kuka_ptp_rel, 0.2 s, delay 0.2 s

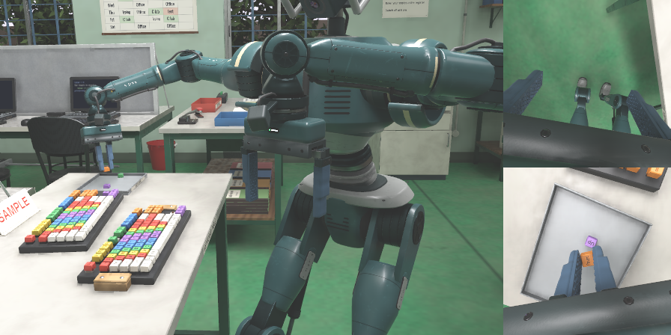R joints 74 107 -93 76 -65 77 73, 231 -655 868, 10 24 -97, 94 -35 1, 16. L joints 97 39 -87 88 -85 98 -130, 509 193 998, 0 0 -100, 0 -100 0, 110. Torso joints 356. Base. Camera 1074 595 1224, -75 -61 -25, -63 78 -2

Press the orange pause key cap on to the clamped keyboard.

R: PTP_REL {A1 1.57, A2 -2.37, A3 0.01, A4 5.57, A5 -4.00, A6 2.63, A7 -8.18}
R: GRIP(11.2)
L: PTP_REL {A1 -0.18, A2 0.06, A3 -0.07, A4 0.15, A5 -0.13, A6 -0.20, A7 0.06}
SET_torso({t1 2.0})
